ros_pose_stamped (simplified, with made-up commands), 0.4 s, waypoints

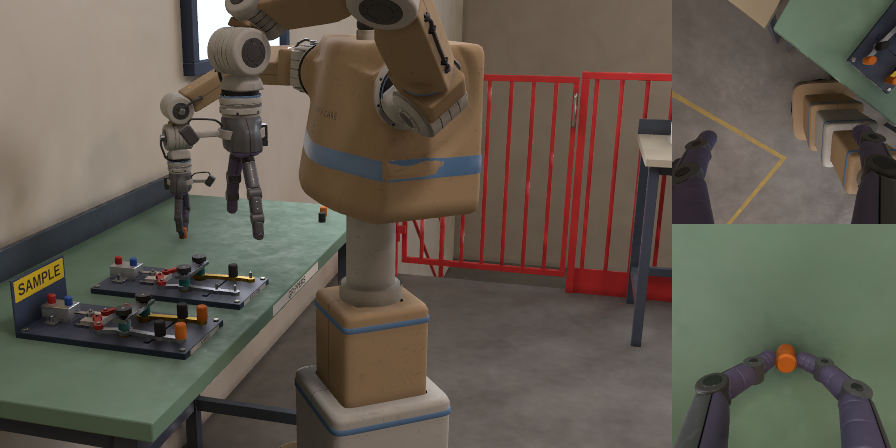R 269 -591 885, 0 1 -100, 40 92 1, 17, tips 0 -15 147, 0 19 147. L 338 313 1153, 0 0 -100, 0 -100 0, 126, tips 0 75 146, 0 -74 147. Base. Camera 628 1453 1472, -34 -90 -27, -93 35 0
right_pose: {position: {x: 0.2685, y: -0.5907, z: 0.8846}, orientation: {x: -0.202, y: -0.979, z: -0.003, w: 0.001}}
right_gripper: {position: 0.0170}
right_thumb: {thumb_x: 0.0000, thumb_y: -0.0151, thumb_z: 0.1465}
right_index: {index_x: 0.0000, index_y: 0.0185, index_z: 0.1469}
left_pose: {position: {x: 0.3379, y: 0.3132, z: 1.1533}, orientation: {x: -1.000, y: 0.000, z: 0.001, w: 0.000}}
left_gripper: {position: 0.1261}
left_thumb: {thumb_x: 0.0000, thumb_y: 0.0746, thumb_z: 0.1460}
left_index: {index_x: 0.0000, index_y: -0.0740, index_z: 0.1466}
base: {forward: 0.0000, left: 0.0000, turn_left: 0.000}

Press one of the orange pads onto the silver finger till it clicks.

right_pose: {position: {x: 0.2691, y: -0.5882, z: 0.8945}, orientation: {x: -0.202, y: -0.979, z: -0.003, w: 0.001}}
right_gripper: {position: 0.0011}
right_thumb: {thumb_x: 0.0000, thumb_y: -0.0094, thumb_z: 0.1443}
right_index: {index_x: 0.0000, index_y: 0.0095, index_z: 0.1439}
left_pose: {position: {x: 0.3379, y: 0.3132, z: 1.1532}, orientation: {x: -1.000, y: 0.000, z: 0.001, w: 0.000}}
base: {forward: 0.0001, left: 0.0001, turn_left: 0.000}
